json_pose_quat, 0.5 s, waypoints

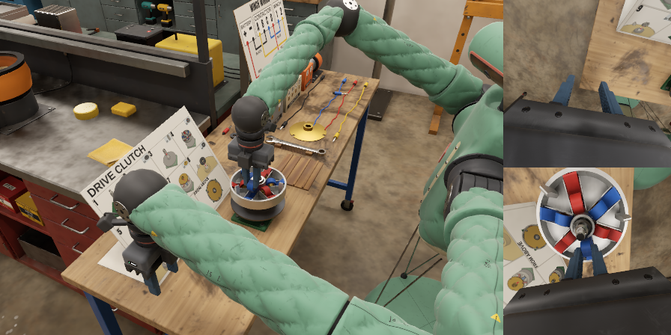R 613 342 146, 0 0 -100, -100 -1 0, 17. L 612 724 198, 0 0 -100, 0 -100 0, 46. Base. Camera 254 1045 807, 36 -70 -61, -90 -44 -2
{"right": {"position": [0.613, 0.342, 0.146], "rotation": [0.000, 0.711, -0.703, 0.001], "gripper": 0.017}, "left": {"position": [0.612, 0.724, 0.198], "rotation": [0.001, 1.000, 0.001, 0.001], "gripper": 0.046}, "base": [0.000, 0.000, 0.000]}

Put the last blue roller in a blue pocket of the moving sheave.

{"right": {"position": [0.613, 0.342, 0.132], "rotation": [0.001, 0.712, -0.702, 0.001], "gripper": 0.000}}
